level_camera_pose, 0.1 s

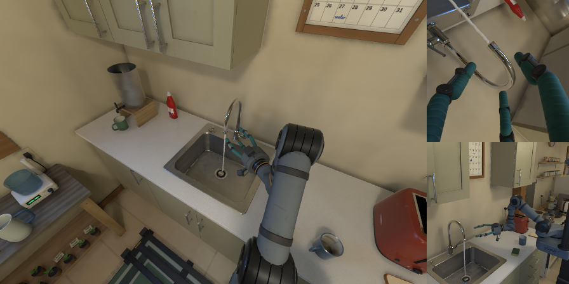R 111 566 588, -36 14 92, -93 0 -36, 79. Base. Camera 826, 0 71 70, 100 0 0
R528641397464514592407500464079 B500500500

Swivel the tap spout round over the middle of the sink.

done
